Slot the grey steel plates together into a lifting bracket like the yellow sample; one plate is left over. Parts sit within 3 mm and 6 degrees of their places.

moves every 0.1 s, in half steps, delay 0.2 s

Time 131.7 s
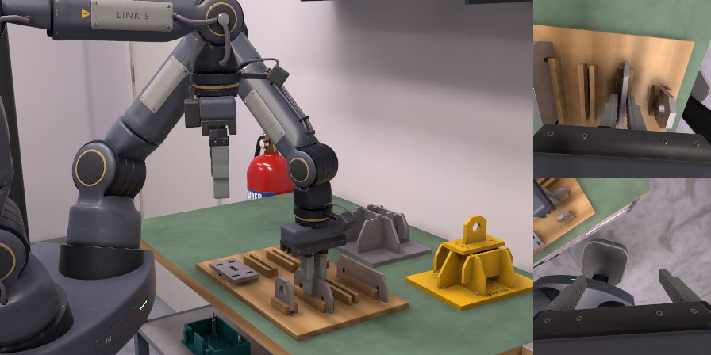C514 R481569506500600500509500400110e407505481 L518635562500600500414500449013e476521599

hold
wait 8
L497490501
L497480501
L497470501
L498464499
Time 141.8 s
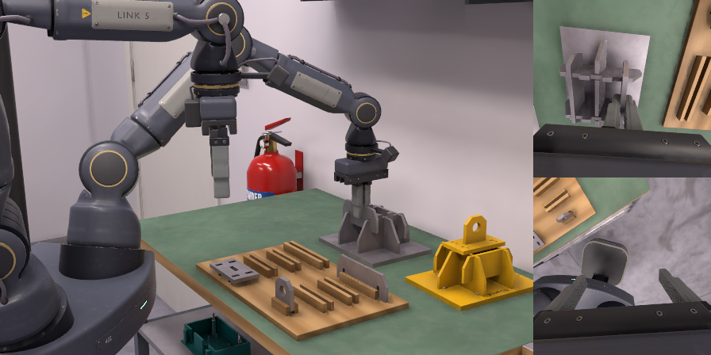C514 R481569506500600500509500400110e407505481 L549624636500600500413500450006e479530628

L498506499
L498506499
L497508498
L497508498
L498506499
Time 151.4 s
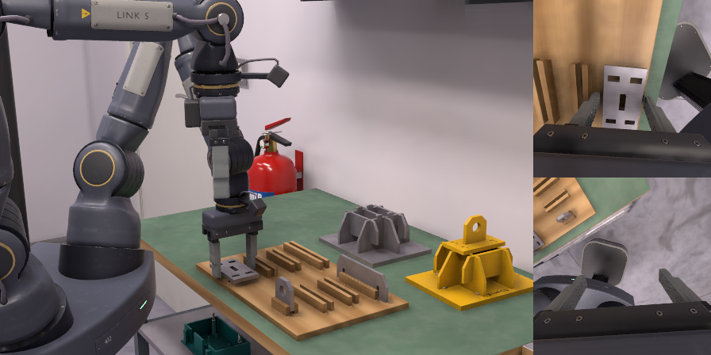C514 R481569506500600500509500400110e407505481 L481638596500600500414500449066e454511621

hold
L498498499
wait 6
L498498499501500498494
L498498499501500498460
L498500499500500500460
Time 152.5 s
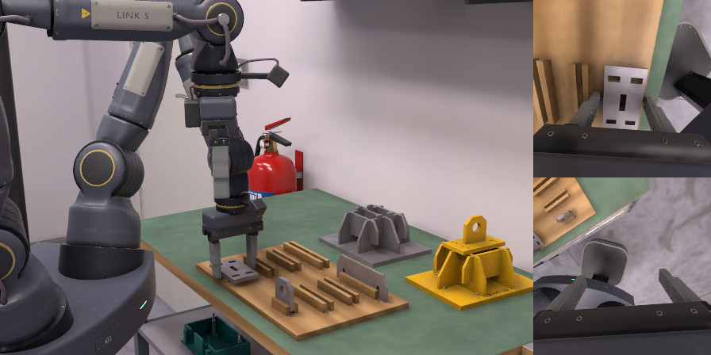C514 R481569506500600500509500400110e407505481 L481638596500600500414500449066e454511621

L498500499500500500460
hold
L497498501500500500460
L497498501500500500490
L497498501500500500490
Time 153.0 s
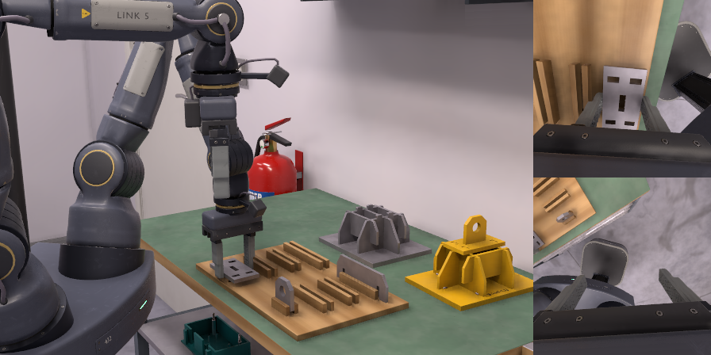C514 R481569506500600500509500400110e407505481 L481639596500600500414500449055e454511621

L498498499500500500490
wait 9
L497490501
L497480501
L497472501
L498468499
L498464499
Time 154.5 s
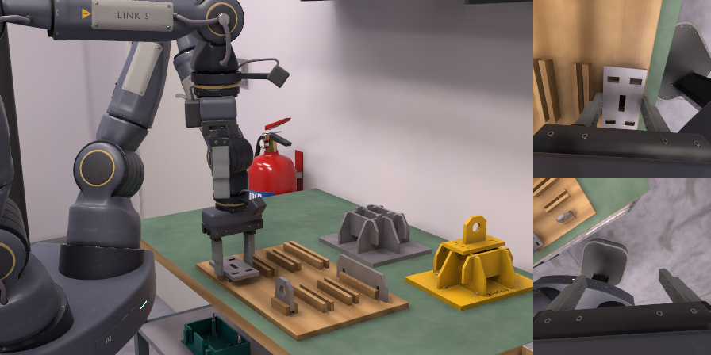C514 R481569506500600500509500400110e407505481 L481637596500600500414500449055e452510621

L498462499
L498458499
L498456499
L500454500
L500452500
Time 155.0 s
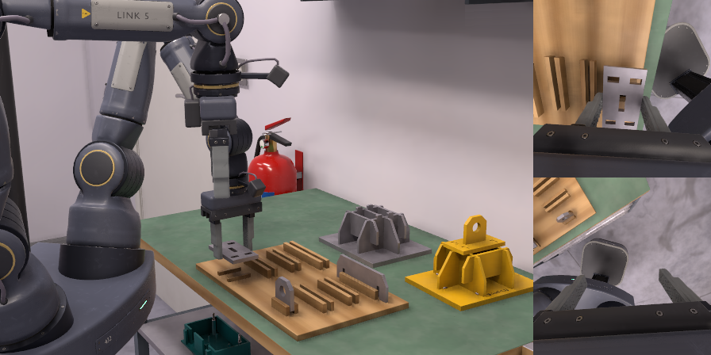C514 R481569506500600500509500400110e407505481 L481628596500600500414500449055e442508624

L507450504
L516456512
L531470519
L541482525
L547492530
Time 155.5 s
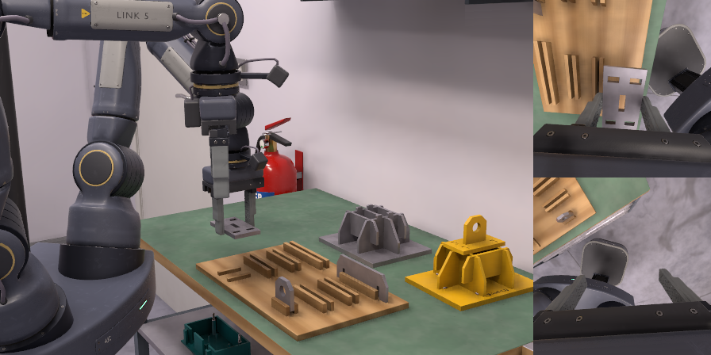C514 R481569506500600500509500400110e407505481 L483615597500600500414500449055e431507627

L549494531
L551496532
L552498530
L552498530
L552496530
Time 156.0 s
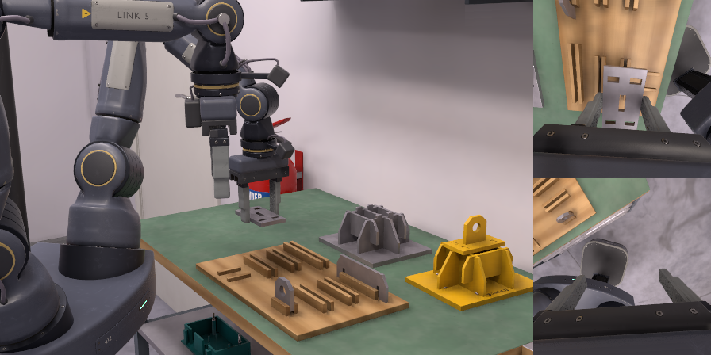C514 R481569506500600500509500400110e407505481 L496613605499600500414500449055e437507626

L552496530
L552496530
L551498532
L553496533
L552496530
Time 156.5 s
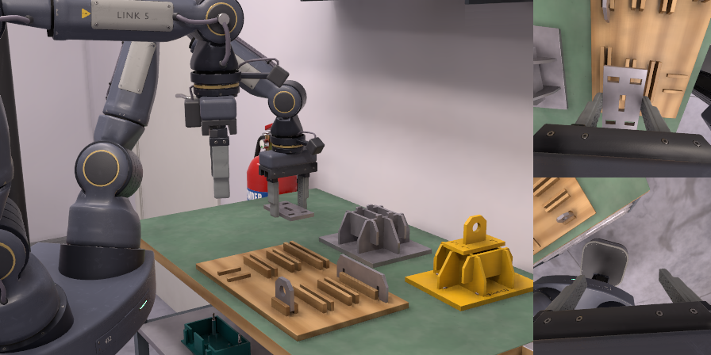C514 R481569506500600500509500400110e407505481 L510613613500600500414500449055e448510625

L552496530
L554496531
L554496531
L552496530
L550496529
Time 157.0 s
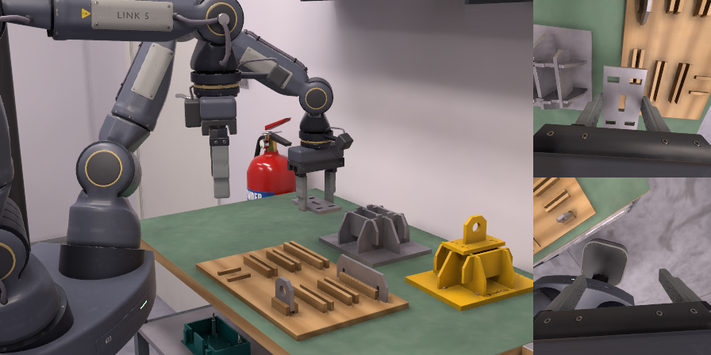C514 R481569506500600500509500400110e407505481 L525613622500600500414500449055e458514625

L549494528
L549496528
L544496528
L542496527500502500500
L541496525
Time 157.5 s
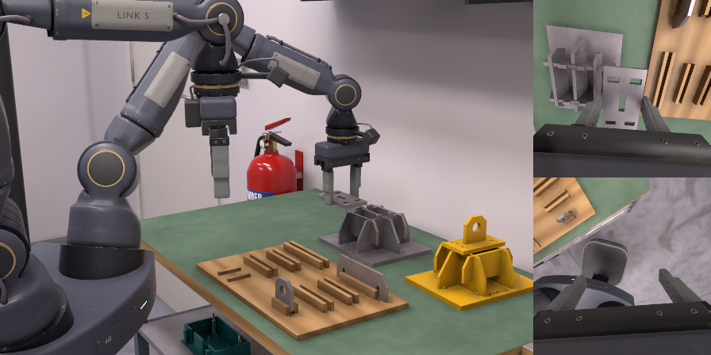C514 R481569506500600500509500400110e407505481 L539613631500600500414500449055e469521626

L540498523
L538498522
L535498520
L529502518
L525510516
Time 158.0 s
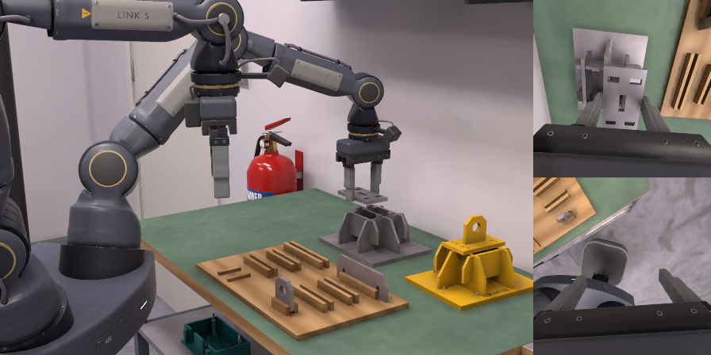C514 R481569506500600500509500400110e407505481 L551614638499600500413499450055e478529627

L515516510
L507520504
L500520500
L498516499
L498508499
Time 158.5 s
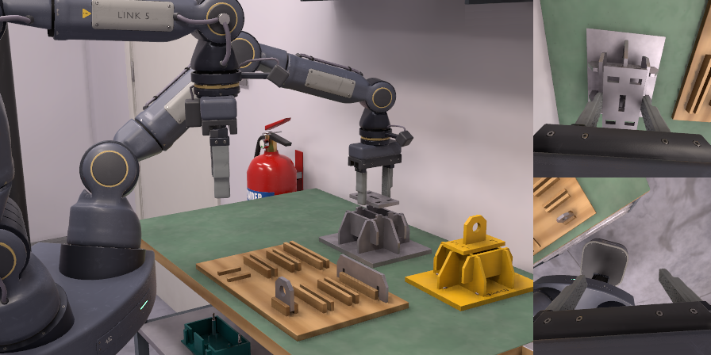C514 R481569506500600500509500400110e407505481 L557618641499600500413499450055e483535628

hold
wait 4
L497494498
hold
L497494498
hold
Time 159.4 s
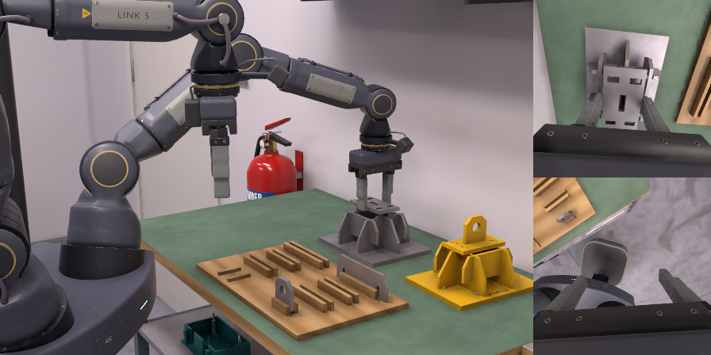C514 R481569506500600500509500400110e407505481 L557620641499600500413500450055e484536628

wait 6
L498498496
L498500496
L498500496501500498500
L498500496
hold
L497496498
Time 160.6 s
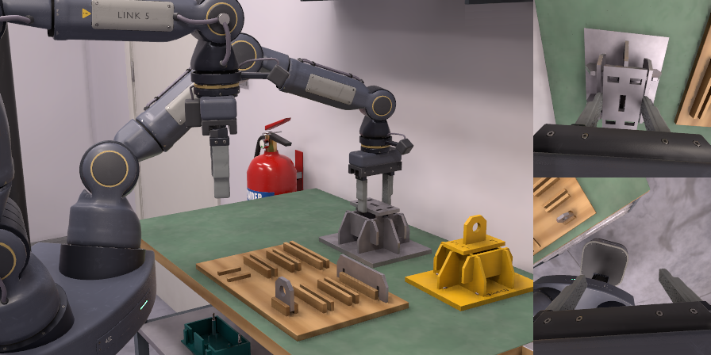C514 R481569506500600500509500400110e407505481 L557621641500600500413500450055e484536628

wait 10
L498498499
hold
L497498498
L497498498
L497500498
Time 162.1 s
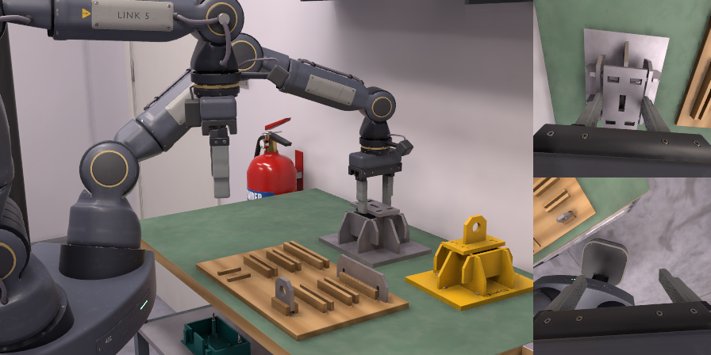C514 R481569506500600500509500400110e407505481 L557622641500600500413500450055e484536628

L498502499
L497502501
L497502501
L497502498
L497502498
